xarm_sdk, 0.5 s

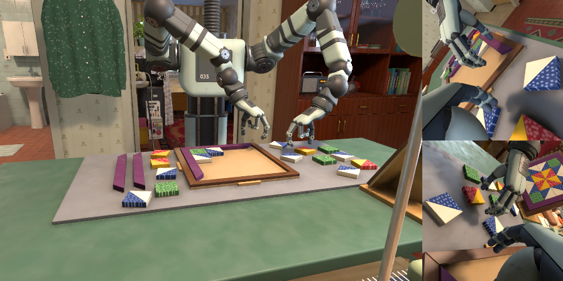R 387 96 71, -1 1 -100, 67 75 0, 60, tips 13 3 104, 20 75 105, 5 75 105, -9 34 55. L 430 242 51, 0 -1 -100, -15 99 -1, 59, tips 13 -4 105, 20 -75 105, 6 -75 105, -8 -33 55. Base. Camera 1229 -171 297, -95 14 -28, 14 99 1
right.set_servo_cartesian([387.5, 95.7, 70.8, 179.8, -0.7, 138.2])
right.set_gripper_position(628)
right.move_thumb(12.6, 3.2, 104.4)
right.move_index(19.7, 75.4, 105.4)
right.move_middle(5.4, 75.3, 105.4)
right.move_ring(-8.6, 33.7, 55.2)
left.set_servo_cartesian([429.6, 241.7, 51.3, -179.7, 0.0, -171.7])
left.set_gripper_position(618)
left.move_thumb(12.5, -3.7, 104.5)
left.move_index(20.1, -75.0, 105.3)
left.move_middle(5.7, -75.0, 105.2)
left.move_ring(-8.1, -33.4, 55.1)
base.move(0.0, 0.0, 0.0)

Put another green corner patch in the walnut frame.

right.set_servo_cartesian([349.0, 202.7, 51.8, 179.4, -0.5, 137.5])
right.set_gripper_position(626)
right.move_thumb(12.6, 3.3, 104.5)
right.move_index(19.7, 75.6, 105.4)
right.move_middle(5.4, 75.1, 105.4)
right.move_ring(-8.8, 34.0, 55.0)
left.set_servo_cartesian([416.4, 352.1, 49.8, -180.0, 0.0, -170.7])
left.set_gripper_position(622)
left.move_thumb(12.4, -3.7, 104.5)
left.move_index(20.1, -75.1, 105.3)
left.move_middle(5.7, -74.8, 105.2)
left.move_ring(-8.1, -33.6, 54.8)
